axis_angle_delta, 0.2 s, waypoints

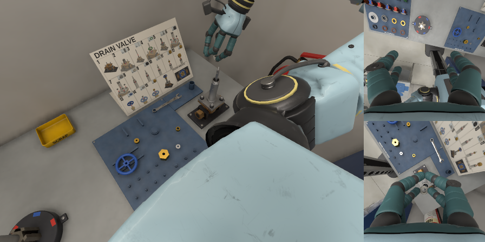R 304 -482 331, 23 26 -94, 74 -67 0, 0, tips 19 -5 131, 19 8 131, -19 14 131, -19 -17 131. L 394 239 580, 0 0 -100, 0 -100 0, 100, tips 19 58 131, 19 -58 131, -19 -58 131, -19 58 131. Base. Head -52 58. Camera 94 -56 668, 33 -42 -85, -79 -61 0

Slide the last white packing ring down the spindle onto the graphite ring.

right position: -0.8 -1.9 -1.5; rotation: -0.82 0.52 -0.24 0.3; thumb: 0.0 0.3 -0.1; index: 0.0 -0.3 -0.1; middle: 0.0 -0.5 -0.2; ring: 0.0 0.5 -0.2
left position: 0.0 0.0 0.0; gripper: 10.0; thumb: 0.0 0.0 0.0; index: 0.0 0.0 0.0; middle: 0.0 0.0 0.0; ring: 0.0 0.0 0.0
base: 0.0 0.0 0.0
